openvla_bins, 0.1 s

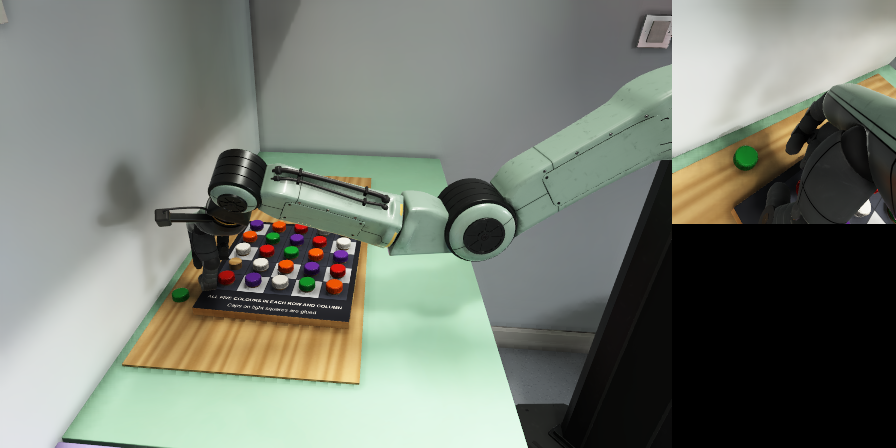R -237 93 809, -16 90 42, -41 -44 80, 22, tips 22 28 129, 23 85 131, 8 52 89, -13 48 80. Base. Camera 527, 1 -88 -48

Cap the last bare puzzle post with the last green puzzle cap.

119 132 130 127 130 132 48 128 128 128 128 128 128 128 128 128 128 128 128 128 128 128
